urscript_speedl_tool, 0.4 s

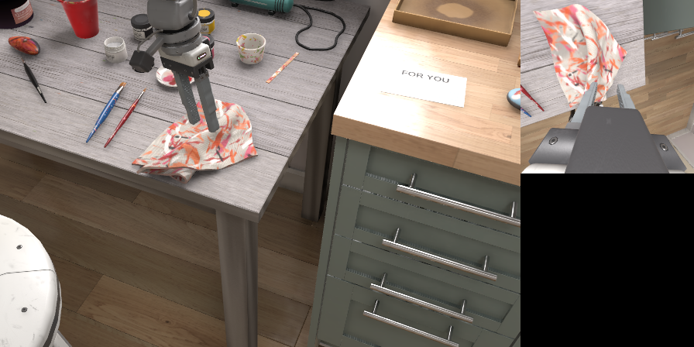R -92 624 711, 17 98 -14, 72 -22 -65, 37. Camera 1463, 0 73 69, 100 0 0

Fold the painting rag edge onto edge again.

speedl(in_tool([0.118, 0.090, -0.004, 0.55, -0.01, -0.37]), a=5)
rq_move(126)
